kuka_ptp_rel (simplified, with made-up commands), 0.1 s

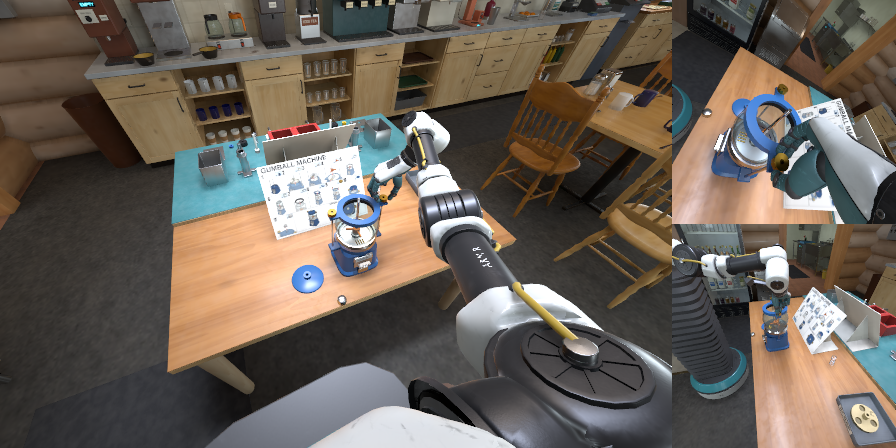R joints 57 31 39 54 -98 -85, 552 -432 289, 0 1 -100, 39 92 1, 24, tips 15 27 124, 23 65 125, 6 67 125, -10 40 66, -21 39 59. Torso joints 459. Base. Head -25 48. Camera 64 -39 839, 61 -28 -75, -42 -91 0

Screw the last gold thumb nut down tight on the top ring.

PTP_REL {A1 -2.59, A2 0.63, A3 4.18, A4 1.45, A5 0.79, A6 3.96}
GRIP(18.9)
SET_thumb({thumb_x -0.1, thumb_y 1.7, thumb_z 0.7})
SET_index({index_x 0.0, index_y -1.3, index_z 0.0})
SET_middle({middle_x 0.0, middle_y -1.5, middle_z -0.1})
